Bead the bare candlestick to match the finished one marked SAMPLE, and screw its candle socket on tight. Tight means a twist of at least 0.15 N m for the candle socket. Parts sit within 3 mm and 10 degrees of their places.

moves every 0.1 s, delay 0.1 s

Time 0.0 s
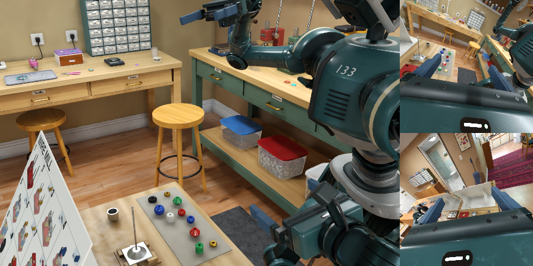C526 R498537486434513426429521567110e536584579 L536595381462516591590483541110e615626356

hold
B503503504
B511509513
B521518524
B529525533
B533529538
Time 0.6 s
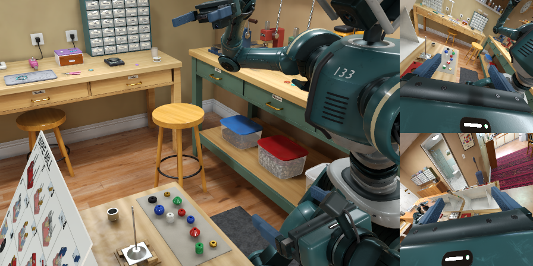C526 R490537471439513422425521562110e522584566 L535595369456516588587484546110e616626349

B532529538
B529526534
B521519526
B512510514
hold
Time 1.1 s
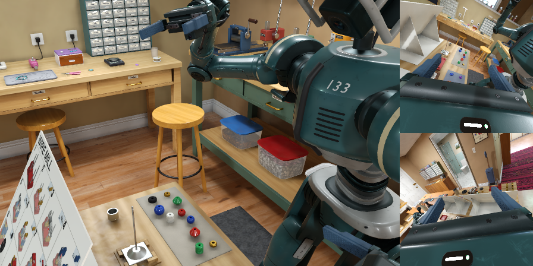C526 R479537443448513416419521554110e501584542 L534596347447516583581483556110e618626336

hold
hold
hold
hold
hold
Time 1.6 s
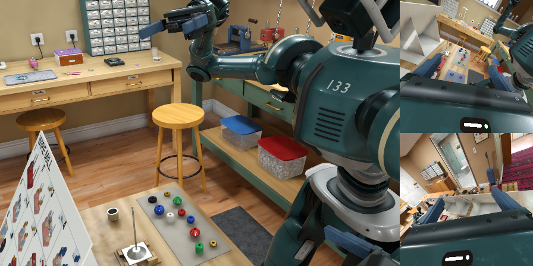C526 R480537444448513416419521554110e501584542 L535595348447516583582483556110e617626337

hold
R497503496502500500496
R494508490505499499483
R488514481510498498500
R483520473515498498479
R479524468518498498500
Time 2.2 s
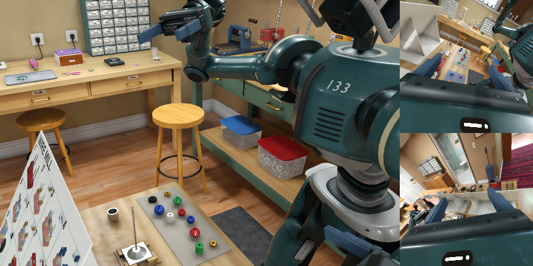C526 R476541438450523417418517554088e495581535 L535595348447516583581484556110e617626337

R477526466519497497480
R478525467518497497500
R481523470517498497492
R487516479512499498500
R492510488507499499500
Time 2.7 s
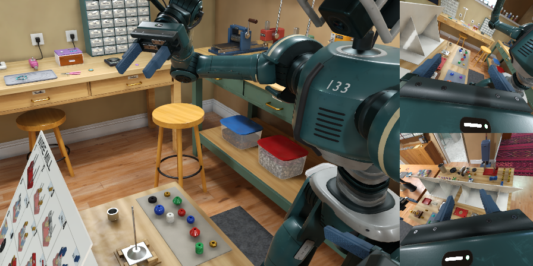C526 R465554421455551427416503554060e487575516 L535595347447516583581483556110e617626337

R496504495503500500500
hold
hold
hold
hold
R501508503501501499500
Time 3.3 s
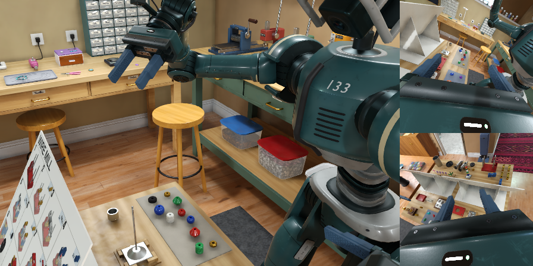C526 R463556418455555429416500554060e487575515 L535595348447516583582483556110e617626337

R502518507503502497497
R504533512506504495507
R506546517509505493506
R507556521511507491500
R508562523511508490497
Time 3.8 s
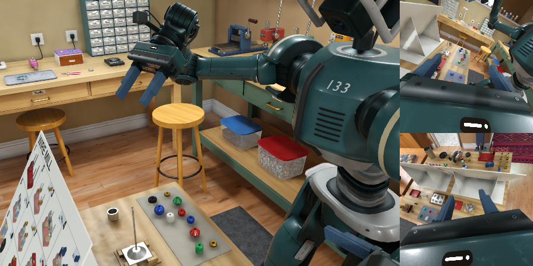C526 R465573425456565438419501559053e489581521 L535595348447516583582483556110e617626337

R508563524511508490500
R509562523512507490497
R509563522512507490500
R508563521511507490495
R507558517507505494500
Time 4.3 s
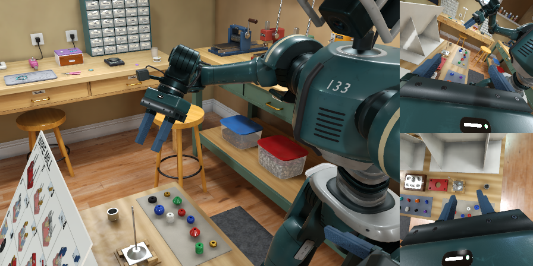C526 R470607437462584461429501571043e495591529 L535595348447516583582483556110e617626337

R506554512503502498496
R504551510
R503547508
R501536506
R501522503
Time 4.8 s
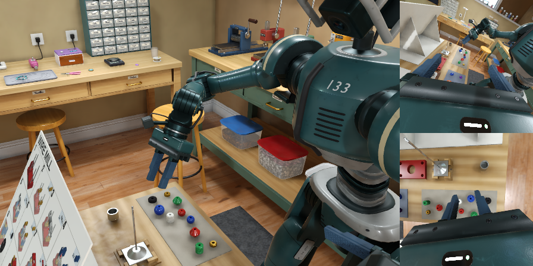C526 R472635443464587466431501573038e502601536 L535595348447516583582483556110e617626337

R500511501
R500504501501500499503
hold
R500499500500500500495
hold
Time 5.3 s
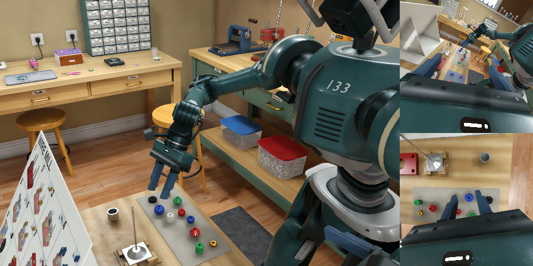C526 R472639444465587466431500573039e503602536 L535595348447516583582483556110e617626337

R500500500
hold
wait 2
R500506500
R500513500
R499522501
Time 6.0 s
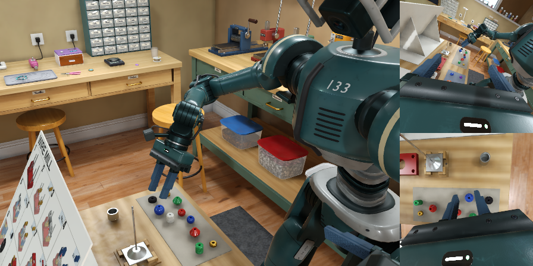C526 R472641444465587466431500573036e504603536 L535595348447516583582483556110e617626337

R499527501e505506502
R500524501
R500518500
R500513500
R500509500
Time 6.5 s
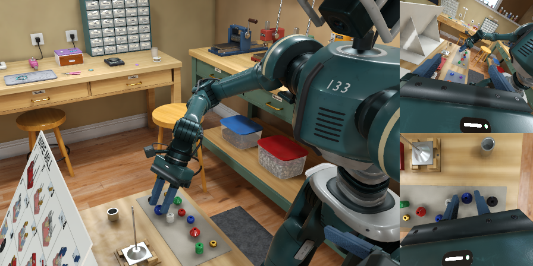C526 R472653444465587466431501573036e506606536 L535595348447516583582483556110e617626337

R500505500
hold
R500500500
R500500500500500500480
hold
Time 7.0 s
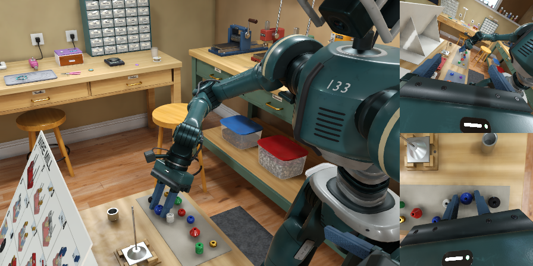C526 R472655444465587466431500573034e506606536 L535595348447516583582483556110e617626337

hold
hold
R500499500
R500494500
R500487500
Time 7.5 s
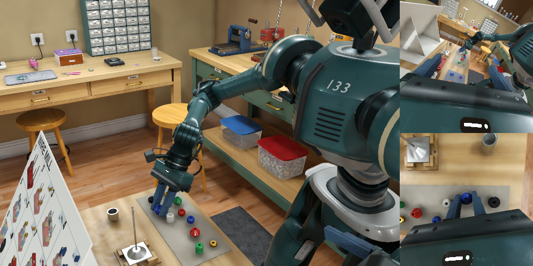C526 R472654444465587466431500573025e506606536 L535595348447516583582483556110e617626337

R500477497
R500468492
R500463482500499500500
R498461473500498500500
R497463467500498500500
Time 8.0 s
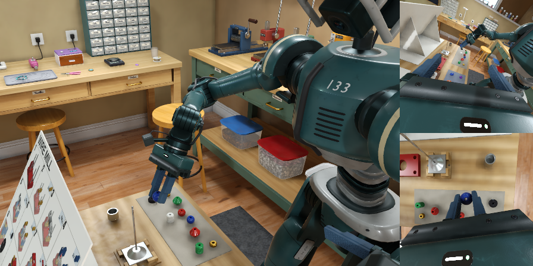C526 R472639439465587466431500572025e502603533 L535595348447516583582483556110e617626337

R498466465500498500500
R498467464500498500500
R497467464500498500500
R494474465500498500500
R492482467
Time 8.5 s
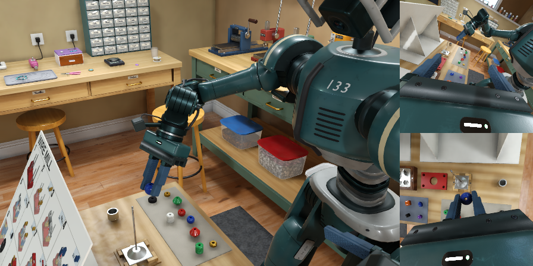C526 R470619418466587464428500569025e490597508 L535595348447516583581483556110e617626337

R492491476
R494497486
R497500493
hold
R500500500
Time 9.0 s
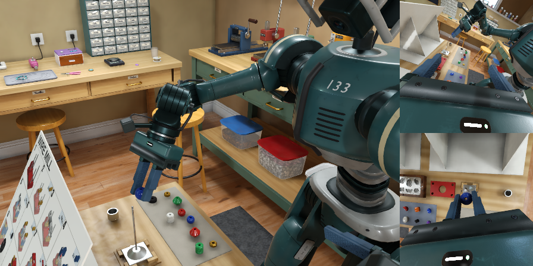C526 R468617410466587464428500569025e489595500 L535595348447516583582483556110e617626337

hold
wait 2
R496500496
R492501492
R490501490
R490501490
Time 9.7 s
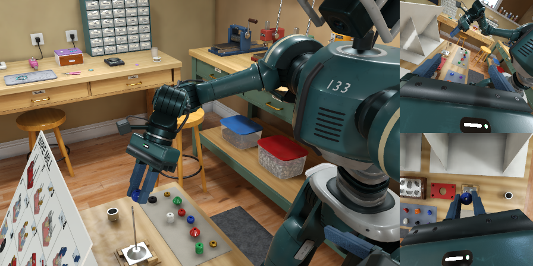C526 R465618408467587464428500569025e488595499 L535595348447516583581483556110e617626337

R494503494
R497506498
R499506500
R500506500
hold
